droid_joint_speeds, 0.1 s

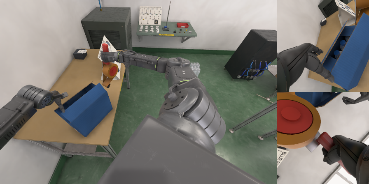R joints 38 65 -45 73 -8 15 -11, 663 -480 382, 92 -37 -11, 36 93 -6, 0, tips 1 41 93, 17 32 74, 5 28 66, -7 23 67, -17 28 73. L joints 76 3 -87 67 49 -59 49, 608 -106 309, 0 0 -100, -91 41 0, 81, tips 12 8 104, 17 -84 106, 3 -88 105, -10 -88 102, -24 -85 87. Torso joints 865. Base. Head -55 50. Camera 99 -67 791, 36 -53 -77, -82 -57 0

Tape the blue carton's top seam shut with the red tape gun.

[-0.01, 0.00, 0.01, 0.01, 0.00, 0.00, 0.00, 1.00, 0.000, 0.000, 0.000, 0.000, 0.000, 0.000, 0.000, 0.000, 0.000, 0.000, 0.000, 0.000, 0.000, 0.000, 0.000, -0.07, -0.02, -0.01, -0.07, -0.05, 0.06, -0.01, 0.25, -0.001, 0.028, -0.004, 0.000, 0.000, 0.000, 0.000, 0.019, 0.000, 0.000, 0.000, 0.000, 0.009, 0.015, 0.008, 0.001, 0.000, 0.000, 0.00, 0.00, 0.00]
